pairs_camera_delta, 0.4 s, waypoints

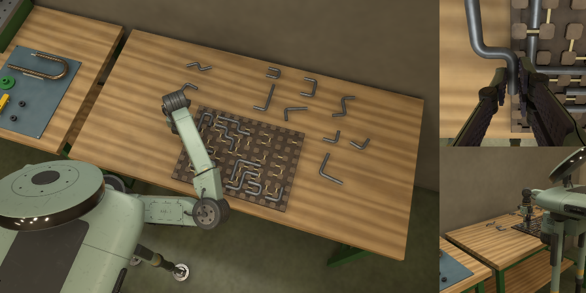R -135 -43 1394, 3 39 92, 95 27 -14, 13. Base. Camera 1332, -3 -39 -92

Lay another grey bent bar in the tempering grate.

position x=+116 y=+65 z=-29 rotation rx=-0.1 ry=+0.3 rz=+0.0 grip=-13 | base forward=+0 left=+0 turn_left=+0.0
